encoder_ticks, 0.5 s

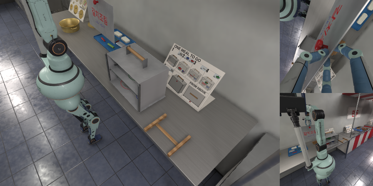R joints -4 -10 87 -1 95 5, 344 21 527, 6 0 -100, 100 -2 6, 18, tips 0 -2 145, 20 13 149, -22 14 150. Torso joints 317. Base. Camera -165 -1133 938, 41 54 -73, 80 -59 1
2001,1934,3043,2042,3126,2106,18,0,-2,145,20,13,149,-22,14,150,317,0,0,2048

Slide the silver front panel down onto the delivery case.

2156,1874,3077,2067,3144,1956,20,0,7,140,21,7,148,-23,9,149,317,0,0,2048
